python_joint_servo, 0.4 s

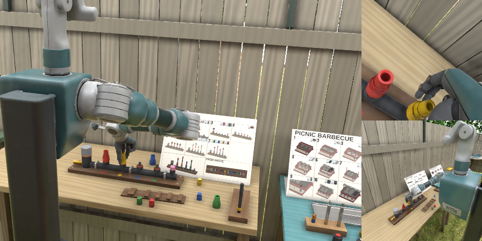R joints 64 32 -92 106 26 -75 85, 526 -13 84, 1 0 -100, 100 0 1, 36, tips 15 21 124, 24 73 126, 6 72 125, -10 40 66, -21 39 59. Torso joints 820. Base. Camera -869 -568 745, 93 20 -30, 22 -97 5
arm.servo_j([1.115, 0.558, -1.613, 1.856, 0.452, -1.311, 1.483])
arm.gripper.move(0.036)
arm.move_thumb(0.015, 0.021, 0.124)
arm.move_index(0.024, 0.073, 0.126)
arm.move_middle(0.006, 0.072, 0.125)
arm.move_ring(-0.010, 0.040, 0.066)
arm.move_little(-0.021, 0.039, 0.059)
torso.move(0.820)
base.move(0.000, 0.000, 0.000)

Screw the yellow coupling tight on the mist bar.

arm.servo_j([1.116, 0.558, -1.614, 1.857, 0.453, -1.313, 1.484])
arm.gripper.move(0.026)
arm.move_thumb(0.015, 0.026, 0.124)
arm.move_index(0.024, 0.066, 0.126)
arm.move_middle(0.006, 0.067, 0.125)
arm.move_ring(-0.010, 0.041, 0.065)
